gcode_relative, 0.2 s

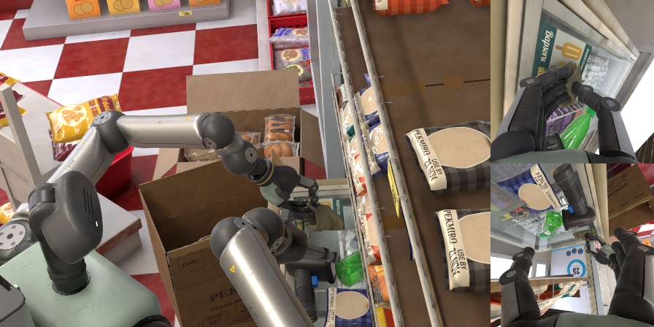R 413 -217 1007, 57 23 -79, -38 93 0, 122, tips 0 -71 145, 23 69 147, 0 69 147, -23 69 147. L 644 -41 870, 53 -33 -78, 67 -40 63, 3, tips 0 7 144, 23 -11 147, 0 -13 148, -23 -10 147. Camera -379 -1018 2109, 52 60 -61, 69 -71 -11

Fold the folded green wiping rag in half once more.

T1 G91 G1 X0.0 Y0.0 Z0.0 A0.0 B0.0 C0.0 S121.8
T2 G91 G1 X-1.3 Y1.1 Z-0.8 A0.5 B0.7 C0.0 S0.0
